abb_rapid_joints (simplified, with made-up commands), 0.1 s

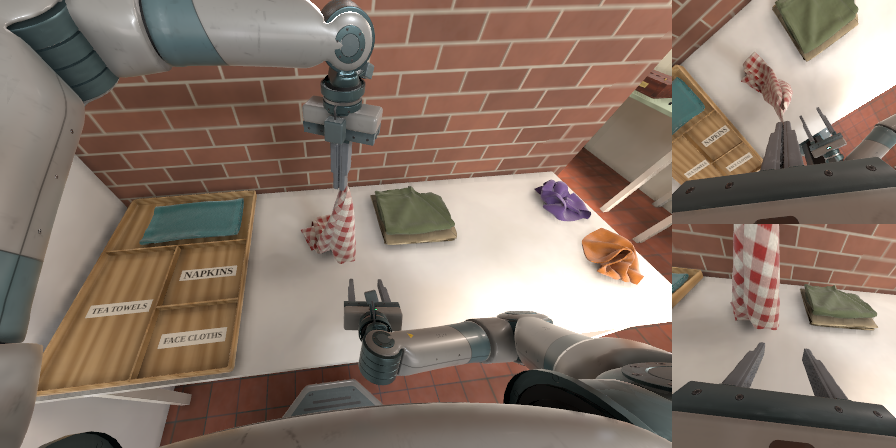R joints 23 31 -87 137 -32 -108 84, 423 -128 928, 81 -11 -58, -13 -99 0, 70. L joints 108 8 -95 97 107 -86 60, 532 -65 1223, 0 1 -100, -45 -89 0, 2. Torso joints 856. Base. Head -7 51. Camera 131 -10 1576, 63 -7 -78, -11 -99 0
T_ROB_R: MoveAbsJ [22.9,31.0,-86.8,136.7,-32.0,-108.4,83.9], v10, fine, tool0;
T_ROB_R: g_MoveTo 69.9;
T_ROB_L: MoveAbsJ [107.9,8.2,-95.2,96.8,107.2,-85.8,60.4], v10, fine, tool0;
T_ROB_L: g_MoveTo 2.1;
Set_torso [856.0];
Set_base [0.0,0.0,0.0];
Set_head [-6.5,50.6];

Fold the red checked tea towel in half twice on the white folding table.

T_ROB_R: MoveAbsJ [21.2,29.3,-84.4,136.2,-32.9,-109.3,82.1], v100, fine, tool0;
T_ROB_L: MoveAbsJ [108.8,8.3,-96.1,96.6,108.3,-84.9,71.3], v40, fine, tool0;
T_ROB_L: g_MoveTo 1.0;
Set_torso [855.2];
